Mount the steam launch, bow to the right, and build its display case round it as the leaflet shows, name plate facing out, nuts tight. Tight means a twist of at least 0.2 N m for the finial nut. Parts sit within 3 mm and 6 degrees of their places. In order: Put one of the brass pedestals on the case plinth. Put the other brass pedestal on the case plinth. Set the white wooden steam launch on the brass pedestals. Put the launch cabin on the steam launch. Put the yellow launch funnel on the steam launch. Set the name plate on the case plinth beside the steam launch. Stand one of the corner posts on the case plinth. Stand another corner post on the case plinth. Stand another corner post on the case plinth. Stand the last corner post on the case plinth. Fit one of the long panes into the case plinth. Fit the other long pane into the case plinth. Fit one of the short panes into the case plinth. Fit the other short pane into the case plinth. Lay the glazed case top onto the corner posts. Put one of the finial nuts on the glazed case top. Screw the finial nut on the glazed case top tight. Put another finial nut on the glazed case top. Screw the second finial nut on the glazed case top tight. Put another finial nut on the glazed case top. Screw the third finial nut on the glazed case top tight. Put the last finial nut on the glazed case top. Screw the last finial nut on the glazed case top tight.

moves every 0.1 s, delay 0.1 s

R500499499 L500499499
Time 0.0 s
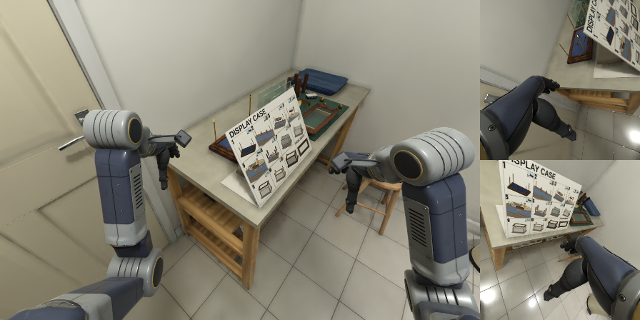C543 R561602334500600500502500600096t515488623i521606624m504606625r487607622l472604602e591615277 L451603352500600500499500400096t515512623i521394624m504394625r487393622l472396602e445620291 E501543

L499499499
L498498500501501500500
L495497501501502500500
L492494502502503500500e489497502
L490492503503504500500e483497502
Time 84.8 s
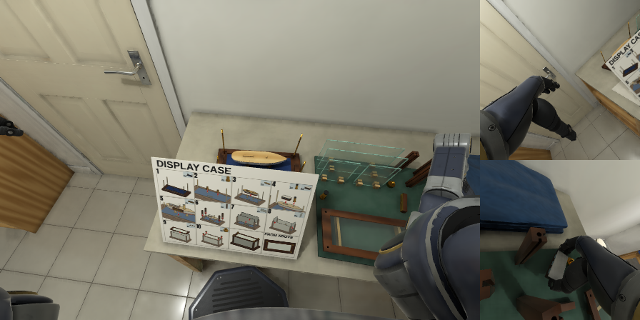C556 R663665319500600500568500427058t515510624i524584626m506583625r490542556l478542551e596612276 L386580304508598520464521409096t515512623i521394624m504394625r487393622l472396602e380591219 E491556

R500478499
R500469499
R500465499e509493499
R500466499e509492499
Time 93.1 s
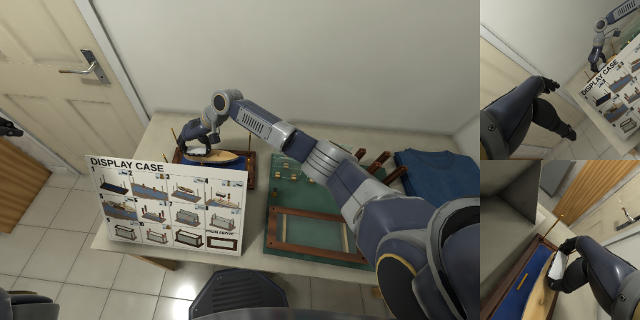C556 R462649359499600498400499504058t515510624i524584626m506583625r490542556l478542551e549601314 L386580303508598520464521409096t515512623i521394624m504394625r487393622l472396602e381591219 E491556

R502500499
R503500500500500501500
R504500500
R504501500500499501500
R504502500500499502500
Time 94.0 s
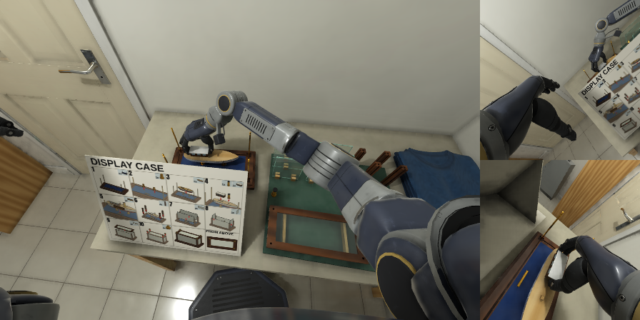C556 R463651359497600498400497503058t515510624i524584626m506583625r490542556l478542551e551602313 L386580303508598520464521409096t515512623i521394624m504394625r487393622l472396602e381591219 E491556

R501503499
R501502499
hold
R501500499501500500500
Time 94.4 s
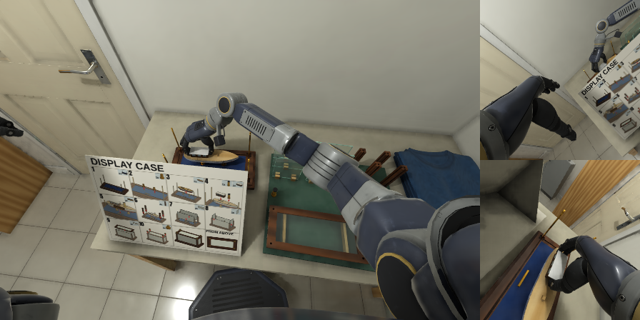C556 R463652359497600498400497503058t515510624i524584626m506583625r490542556l478542551e550603313 L386580303508598520464521409096t515512623i521394624m504394625r487393622l472396602e381591219 E491556

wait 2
Rt501507500i500497500m500497500r500501500
Rt500502500i500499500m500499500
Rt500499500i500501500m500501500r500499500
Rt500498500i500502500m500502500r500499500
Rt500497500i500503500m500503500
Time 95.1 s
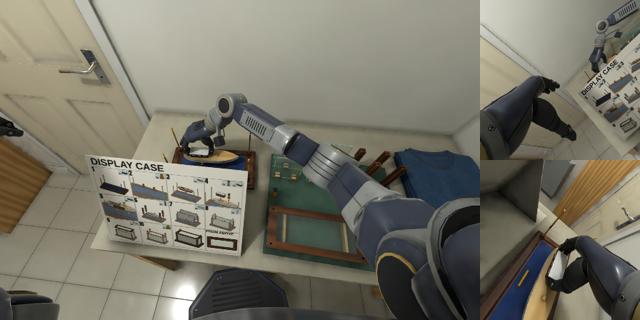C556 R463652360497600499400497503059t515510624i524584626m506584625r490543556l478542551e550603313 L386580304508598520464521409096t515512623i521394624m504394625r487393622l472396602e381591219 E491556

Rt500496500i500505500m500504500
Rt500495500m500505500r500499502l500499504
Rr500499506l500499503
Rr500499505l501498506
R501497499l500499503e501496503
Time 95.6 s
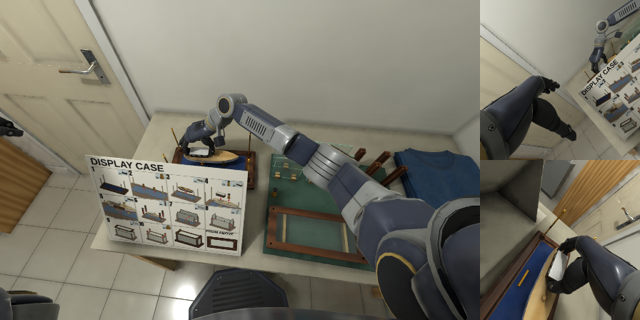C556 R463652359497600499400497503070t515504624i524590626m506590625r490541557l478541553e550603313 L386580303508598520464521409096t515512623i521394624m504394625r487393622l472396602e381591219 E491556

R502493499r500501504l500500503
R503486499l500500502
R504479497r500500502
R510472492500499500500r500500502l501500501
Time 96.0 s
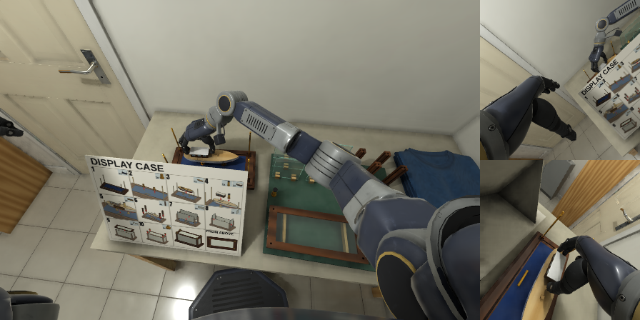C556 R464649359497600499400497503072t515503624i524590626m506590625r490541564l478540558e552602314 L386580303508598520464521409096t515512623i521394624m504394625r487393622l472396602e381591219 E491556

R517467486500497500500t500504500i499497500m500496500r500499502l501500501
R526466479501496500500t500512500i499490500m500488500
R533469474502496499500t500512500i500490500m500488500e532501494
R538474471502496499500t500511500i500490500m500488500e534502490
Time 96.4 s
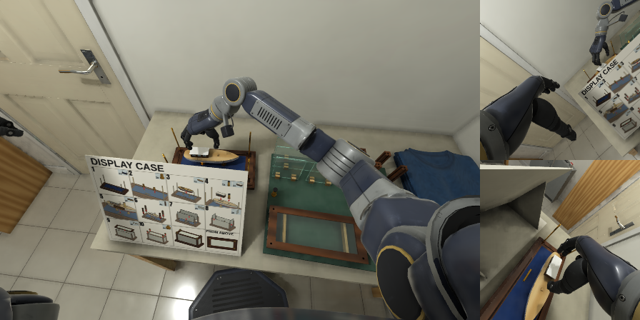C556 R471636354497600500400497500063t515508624i523586626m506585626r490540566l479539559e560601313 L386580303508598520464521409096t515512623i521394624m504394625r487393622l472396602e381591219 E491556

R541479470502495499500t500510500i500488500m500489500
R544487470502495499500t500509500i500495500m500495500
R546495472501496499500t500503500i500494500m500496500
R547505475500496499500t500503500
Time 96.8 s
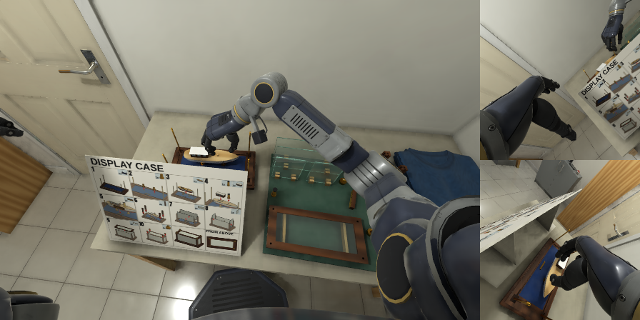C556 R488627342497600505400498493035t515521625i524572626m506571626r490540566l479539559e575605306 L386580304508598520464521409096t515512623i521394624m504394625r487393622l472396602e381591219 E491556

R547515477499496499500t500502499i500495499m500496499r500500499e526515465
R545524481498496499500t500502500i500499500m500499500
R543531485497496499500
R539537489496496499500i500501500
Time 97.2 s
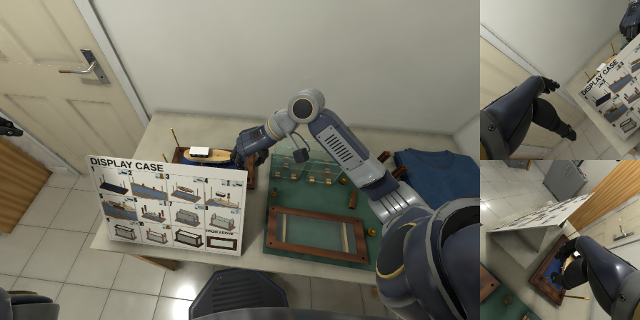C556 R506630333498600505401499489029t515524624i524568625m506568625r490540566l479539559e587612290 L386580304508598520464521409096t515512623i521394624m504394625r487393622l472396602e381591219 E491556

R535540493497496499500
R530539496498496499500
R525536497499497499500e502505482
R518527498499498499500
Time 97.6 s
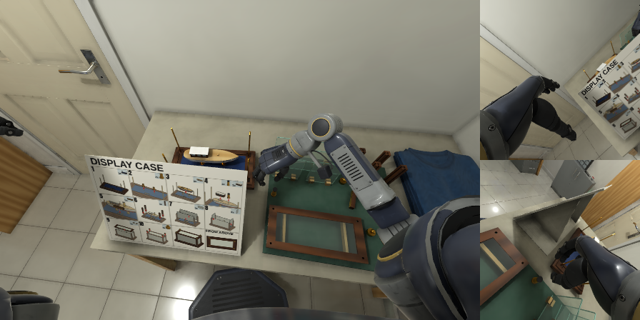C556 R524649329499600500402499482030t515524625i524569625m506569625r490540566l479539559e589618275 L386580304508598520464521409096t515512623i521394624m504394625r487393622l472396602e380591219 E491556

R511517499
R505508499
R501502499
hold
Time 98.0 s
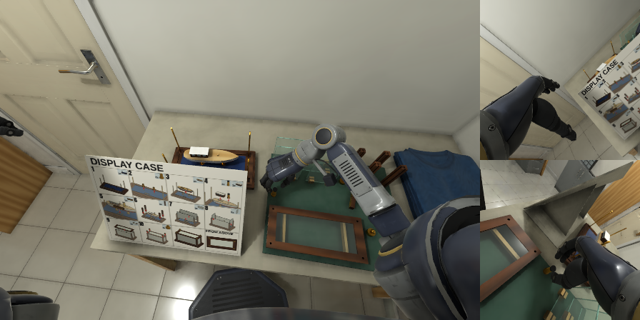C556 R529658329499600499402499480030t515524625i524569625m506569625r490540566l479539559e589619271 L386580304508598520464521409096t515512623i521394624m504394625r487393622l472396602e380591219 E491556

hold
hold
hold
R501503499
R501507499501499500500
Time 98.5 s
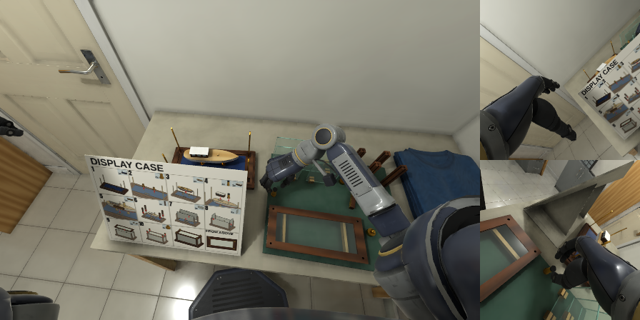C556 R529658329500600499402499480030t515524625i524569625m506569626r490540566l479539559e589619271 L386580304508598520464521409096t515512623i521394624m504394625r487393622l472396602e381591219 E491556

R500512500
R500514500
R501513500
R501511499
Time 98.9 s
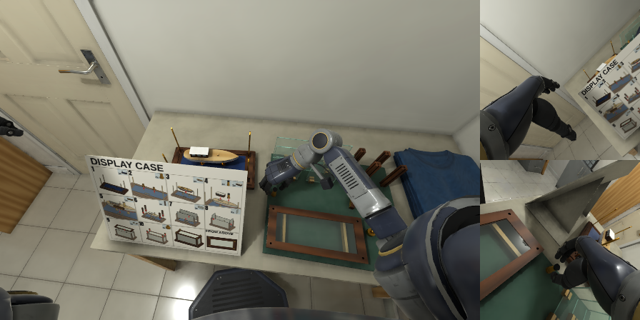C556 R529664329500600500402500480030t515524625i524569625m506569625r490540566l479539559e588620270 L386580304508598520464521409096t515512623i521394624m504394625r487393622l472396602e381591219 E491556

R501508499
R501504499
hold
hold
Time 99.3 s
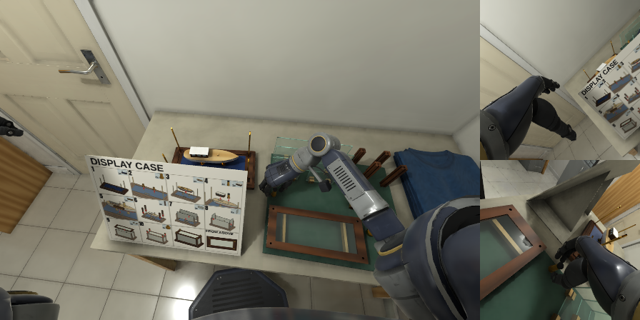C556 R529667329500600500402500480030t515524625i524569625m506569626r490540566l479539559e587621270 L386580304508598520464521409096t515512623i521394624m504394625r487393622l472396602e381591219 E491556

Rt500505500i500496500m500495500
Rt500506500i500495500
Rt500505500i500495500m500494500
Rt500505500i500495500m500494500
Rt500504500i500495500m500494500
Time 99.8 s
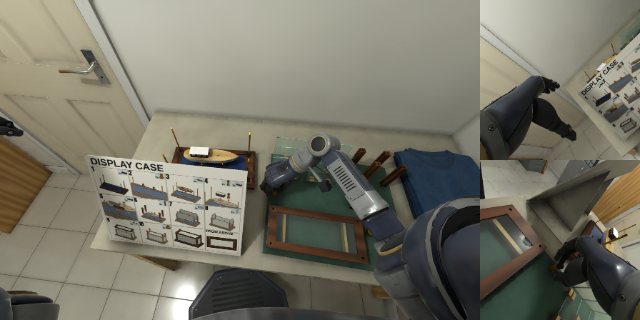C556 R529667329500600500402500480019t515530625i524565625m506564626r490540566l479539559e587621269 L386580304508598520464521409096t515512623i521394624m504394625r487393622l472396602e381591219 E491556

Rt500505500i500495500m500494500
Rt500505500i500495500m500494500
Rt500503500i500495500m500494500
Rt500500499i500494500m500499499
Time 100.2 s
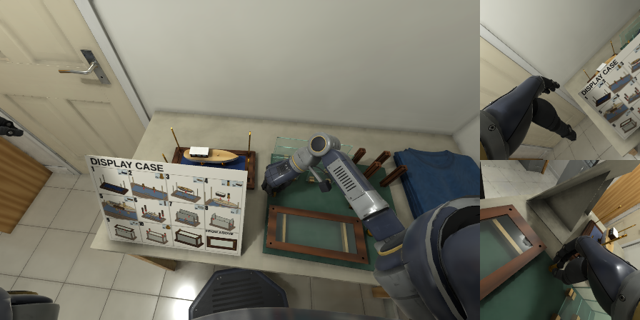C556 R529667329500600500402500480009t515534625i524558626m506557626r490540566l479539559e587621269 L386580304508598520464521409096t515512623i521394624m504394625r487393622l472396602e381591219 E491556

Ri500494500
R501498499t500506498i500499499m500496498
R501495499t500509498i499500498m500494498r500501498l500500499
R501492500i499500499m500495499r500500497l500500497
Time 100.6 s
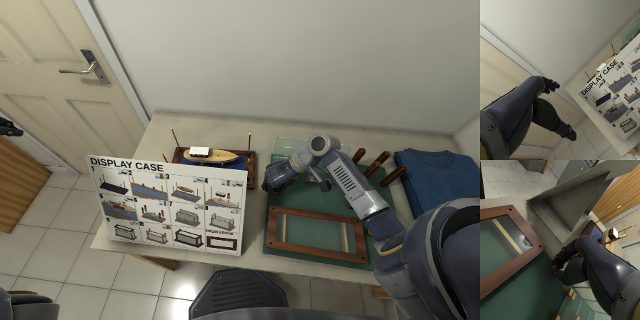C556 R529667329500600500402500480007t516533624i524553626m507557626r490540566l479539559e587621269 L386580304508598520464521409096t515512623i521394624m504394625r487393622l472396602e381591219 E491556

R500490499t500507499r500500497
R500489499m499495498r500501497l500500498
R501490499i500497499l500500498
R501493499
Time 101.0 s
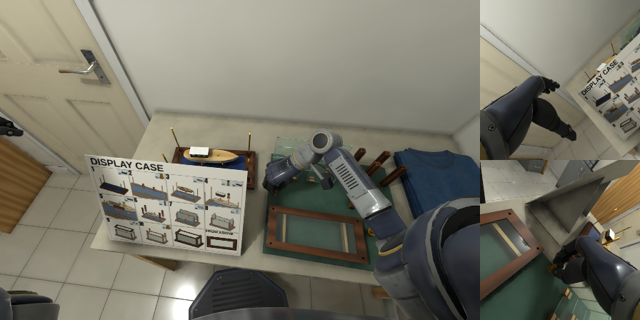C556 R529662329500600500402500480006t516535625i524555626m507556627r490540562l479540556e588620270 L386580304508598520464521409096t515512623i521394624m504394625r487393622l472396602e381591219 E491556

R501496499
hold
hold
hold
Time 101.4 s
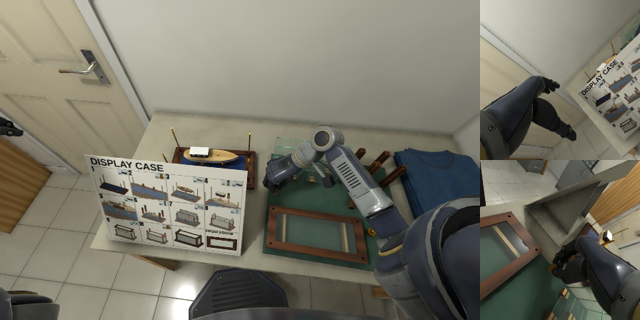C556 R529660329500600500402500480005t516535625i524554625m506556626r490541561l478540555e588620271 L386580304508598520464521409096t515512623i521394624m504394625r487393622l472396602e381591219 E491556

hold
R500500499
R500501499
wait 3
R500494500
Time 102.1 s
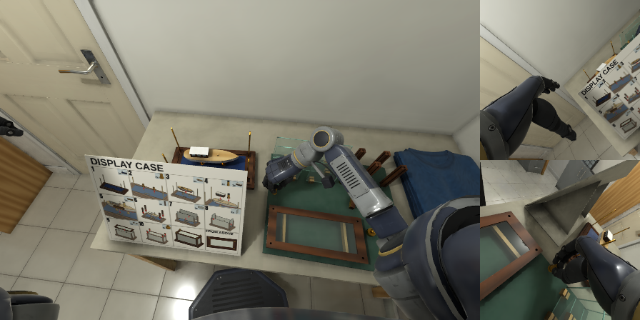C556 R529661329500600500402500480005t516535625i524554625m506556626r490541561l478540555e588620271 L386580304508598520464521409096t515512623i521394624m504394625r487393622l472396602e381591219 E491556

R500486500e506494507
R499474503500498500500
R496465508500497500500
R491459516500496500500
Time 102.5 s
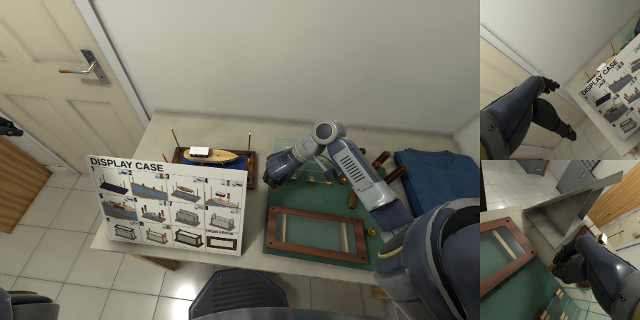C556 R528652330500600500402500478005t516535625i524554625m506556626r490541561l478540555e590618274 L386580304508598520464521409096t515512623i521394624m504394625r487393622l472396602e380591219 E491556

R485457523500495500500
R479462530499494500500
R472470535499495500500e485468553
R465480535500496500500t499507498m500494498r500500499l500501500
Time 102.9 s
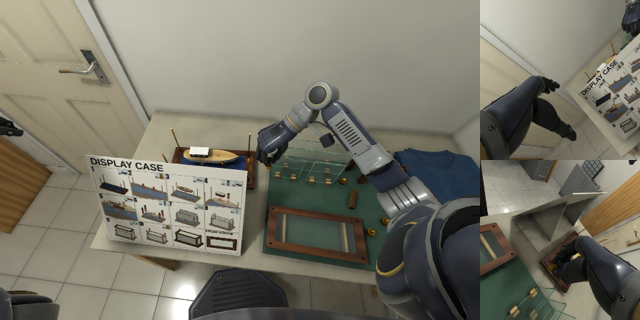C556 R520635342500600499405500470005t516535625i524554625m506556626r490541561l478540555e589607293 L386580304508598520464521409096t515512623i521394624m504394625r487393622l472396602e380591219 E491556

R459490532501497500500i499498499l500501499
R454502525502496501500r500500499
R452511518502495502500 L501499498
R451517511503494503500r500500499
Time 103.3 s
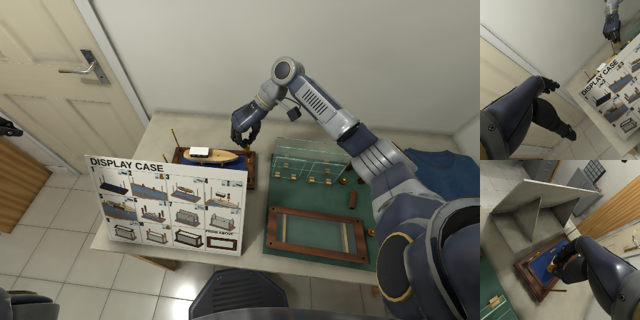C556 R501632355500600499407500464005t516535625i524554625m507556627r490541560l478540554e576597311 L386580303508598520464521409096t515512623i521394624m504394625r487393622l472396602e381591219 E491556

R454520506503494503500e463495514
R464521503502495501500
R475519501502496501500
R488515500
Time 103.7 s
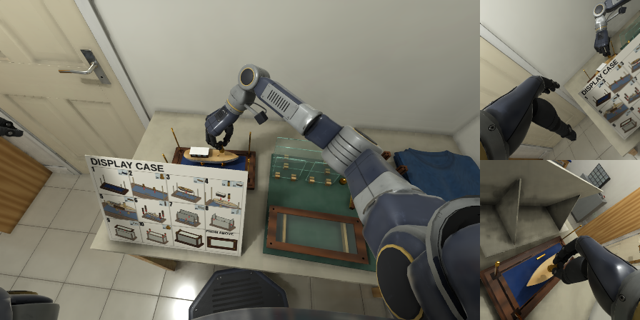C556 R482641358498600501410498456005t516535625i524554625m507556627r490541559l478540554e560595317 L386580303508598520464521409096t515512623i521394624m504394625r487393622l472396602e381591219 E491556

R497510500501499501500i500499500
R501505499t499506498
Rr500500501
hold
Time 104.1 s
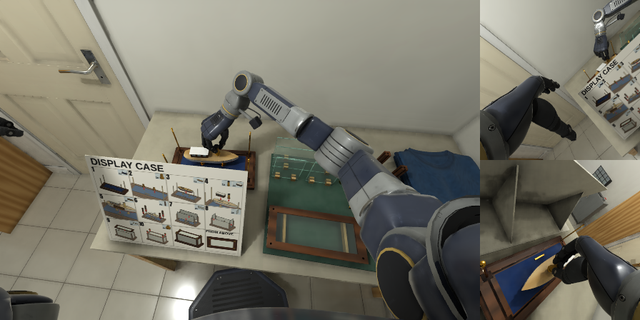C556 R479645358496600502411498455006t516535625i524555625m507556627r490541559l478540554e556596317 L386580303508598520464521409096t515512623i521394624m504394625r487393622l472396602e381591219 E491556

Rl501500501
hold
R501500499500499500500
R502500499500497501500
R502500499500495502500
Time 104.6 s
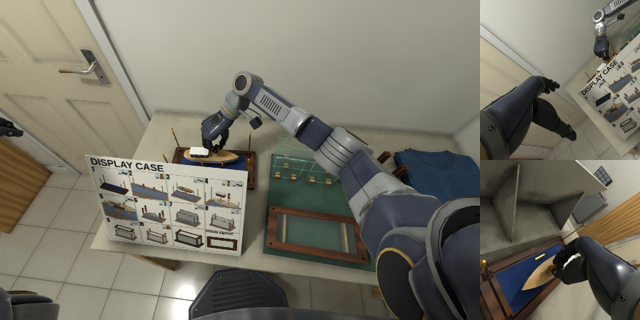C556 R479645358497600502411498454006t516535625i524555625m507556627r490541560l479540555e556596317 L386580303508598520464521409096t515512623i521394624m504394625r487393622l472396602e381591219 E491556

R502501500500493502500
R501501500500493501500
R501501499500494501500
R502501499500496501500t499507498m499494497
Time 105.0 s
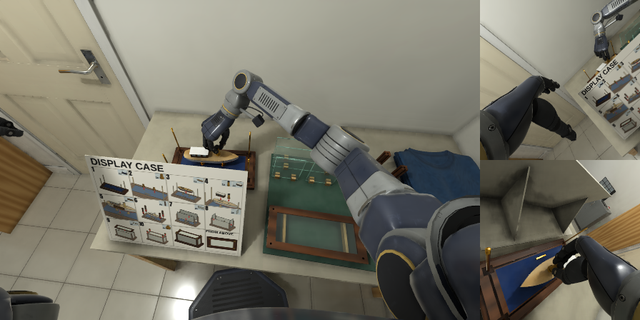C556 R479645358494600502417496445006t516535625i524555625m507556627r490541560l479540555e554595318 L386580303508598520464521409096t515512623i521394624m504394625r487393622l472396602e381591219 E491556

hold
R501501499
R501502499500501500500l500500499
R501502499500508500500
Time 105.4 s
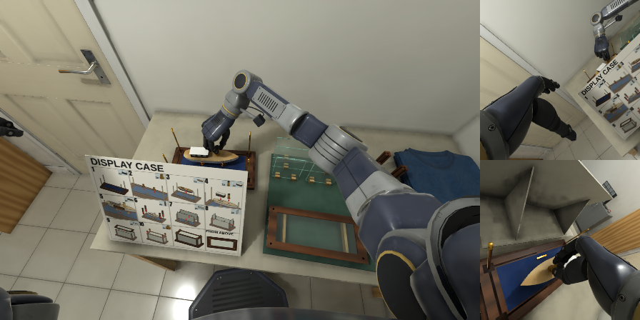C556 R480646358493600501418495443005t516535625i524555625m506555626r490541560l479540555e552594318 L386580303508598520464521409096t515512623i521394624m504394625r487393622l472396602e381591219 E491556

R501501498500515500500r500500499
R502501498500518500500t499508498
R502501499500519500500e518511491
R501501499500520500500
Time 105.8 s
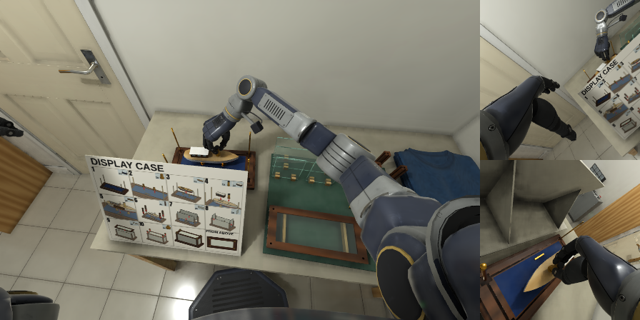C556 R480646358494600502409495459005t515535625i524554625m506556626r490541560l479540554e558599315 L386580303508598520464521409096t515512623i521394624m504394625r487393622l472396602e381591219 E491556

R501501499500520500500
R501501498500519500500
R501501498500519500500
R501501499500519501500
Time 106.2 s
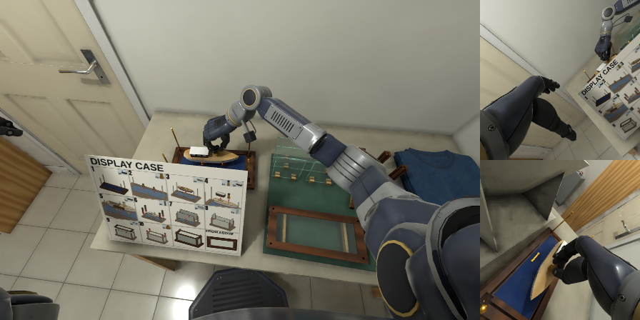C556 R479646358495600504400495491005t515535625i524554625m506556626r490541560l479540554e564603311 L386580304508598520464521409096t515512623i521394624m504394625r487393622l472396602e381591219 E491556

R501501499500519501500
R501500499500519500500e507505492
R500500499500519500500
R501499499501519500500
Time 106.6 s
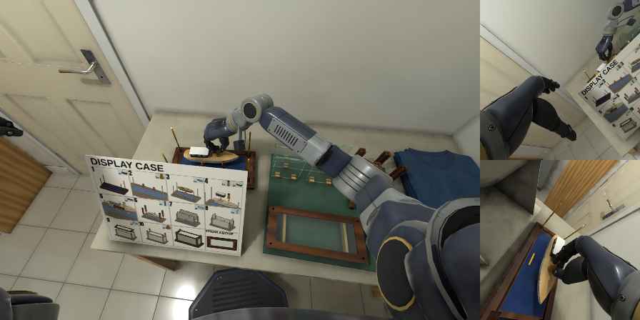C556 R479647358496600505402495521005t515535625i524555625m506556626r490541560l479540554e568607307 L386580304508598520464521409096t515512623i521394624m504394625r487393622l472396602e381591219 E491556

R501499499501519500500
R501499499500519500500
R501500499500518500500
R500500499500518500500
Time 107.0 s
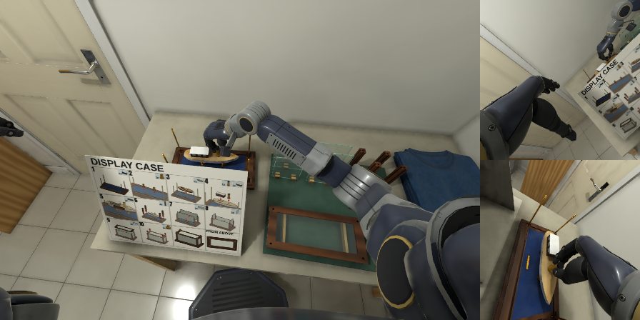C556 R479647358498600506412495548005t514535625i524554625m506557627r490541560l479540554e569611303 L386580303508598520464521409096t515512623i521394624m504394625r487393622l472396602e381591219 E491556

R500499499500519500500
R501499499500519500500t502508498e493506497
R501500499500519500500
R500500499501519500500
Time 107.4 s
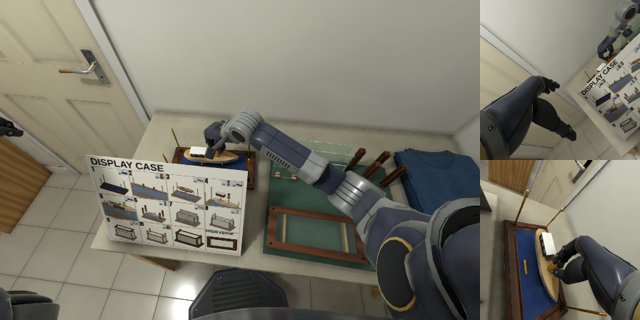C556 R480647358500600507430495571005t513535625i524555625m506556627r490541560l479540554e566614300 L386580304508598520464521409096t515512623i521394624m504394625r487393622l472396602e381591219 E491556

R500499499501516500500t504507498i499498499m500493496
R501500499500504500500
R502501499500491500500t504506498m500494497
R502501500500485500500
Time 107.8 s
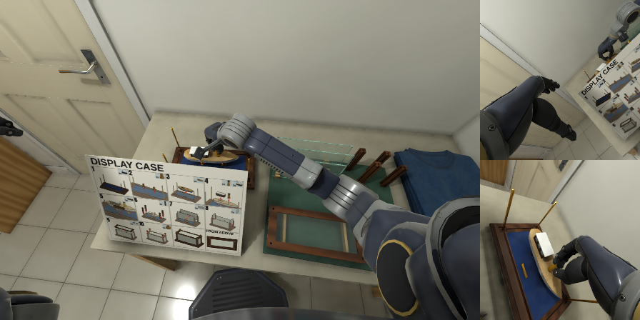C556 R479647358501600507440495580005t514535625i524554625m507556626r490541560l479540554e563616299 L386580304508598520464521409096t515512623i521394624m504394625r487393622l472396602e381591219 E491556

R501502499500485500500
R502501499500491500500t503508498e506495504
Rm499494498
Rt502507498m499495498
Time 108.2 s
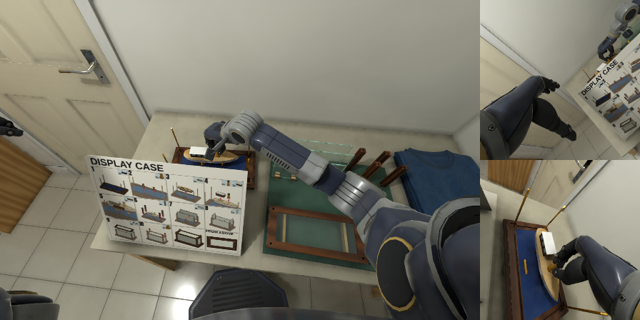C556 R479647358500600507427495568006t515535624i524555625m507555626r490541560l479540554e566614300 L386580304508598520464521409096t515512623i521394624m504394625r487393622l472396602e381591219 E491556

Rt502506499
R501500499t502505499m500496498
Rt501502500i500499500m500499500
Rt500499500i500501500m500501500
Rt500498500i500502500m500502500
